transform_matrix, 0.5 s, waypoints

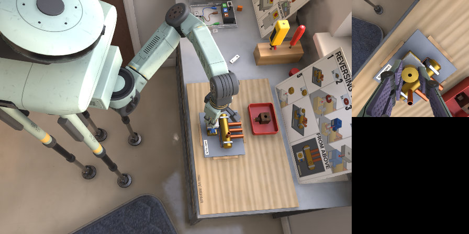R 579 -13 106, 0 0 -100, 54 84 0, 27. Base. Camera 510 -438 1053, -7 39 -92, 98 17 0
matrix: -0.842 0.539 0.001 0.579 0.539 0.842 0.004 -0.013 0.001 0.004 -1.000 0.106; gripper: 0.027
base: 0.000 0.000 0.000

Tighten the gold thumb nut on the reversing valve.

matrix: -0.567 0.824 0.002 0.579 0.824 0.567 0.005 -0.014 0.003 0.005 -1.000 0.107; gripper: 0.022
